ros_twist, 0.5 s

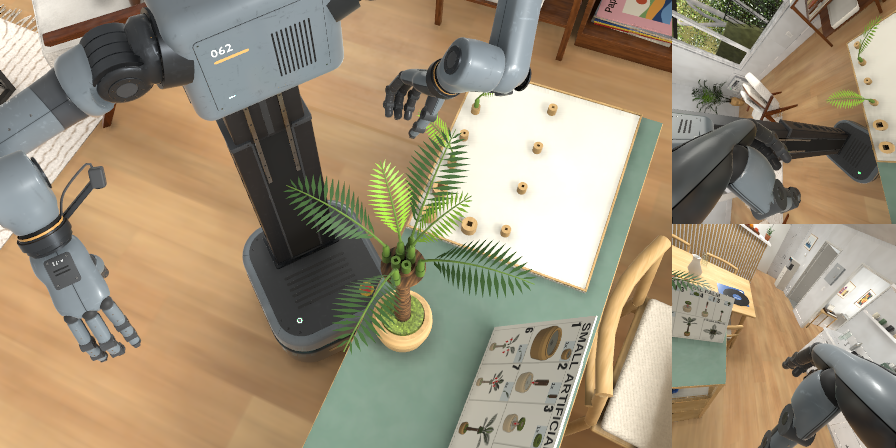R 424 -359 556, 0 0 -100, 100 0 0, 96, tips 17 -13 122, 29 106 123, 6 107 125, -18 107 121. L 249 203 400, 13 -47 -87, 97 -12 21, 33, tips 17 -22 123, 26 -71 124, 6 -72 124, -15 -72 121. Base. Camera 867 -141 1417, -43 12 -89, 42 90 -8

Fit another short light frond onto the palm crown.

right_twist: {linear: {x: 0.000, y: 0.000, z: 0.000}, angular: {x: 0.00, y: 0.00, z: 0.00}}
right_gripper: {position: 0.096}
right_thumb: {thumb_x: 0.000, thumb_y: 0.000, thumb_z: 0.000}
right_index: {index_x: 0.000, index_y: 0.000, index_z: 0.000}
right_middle: {middle_x: 0.000, middle_y: 0.000, middle_z: 0.000}
right_ring: {ring_x: 0.000, ring_y: 0.000, ring_z: 0.000}
left_twist: {linear: {x: -0.111, y: 0.098, z: -0.194}, angular: {x: 0.08, y: 0.04, z: 0.37}}
left_gripper: {position: 0.033}
left_thumb: {thumb_x: 0.000, thumb_y: 0.000, thumb_z: 0.000}
left_index: {index_x: 0.000, index_y: 0.000, index_z: 0.000}
left_middle: {middle_x: 0.000, middle_y: 0.000, middle_z: 0.000}
left_ring: {ring_x: 0.000, ring_y: 0.000, ring_z: 0.000}
cmd_vel: {linear: {x: 0.000, y: 0.000}, angular: {z: 0.000}}
